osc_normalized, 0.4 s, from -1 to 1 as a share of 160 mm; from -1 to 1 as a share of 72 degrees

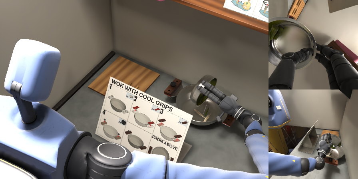R 794 -317 234, 29 95 14, -59 6 80, 0, tips 0 -11 175, 15 10 178, -15 7 178. Base. Camera -450 -597 1549, 61 31 -73, 44 -90 -1

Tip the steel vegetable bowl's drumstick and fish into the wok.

[-0.011, -0.062, -0.004, 0.060, -0.010, 0.002, 1.00, 0.000, 0.000, 0.000, 0.000, 0.000, 0.000, 0.000, 0.000, 0.000, 0.000, 0.000, 0.000]
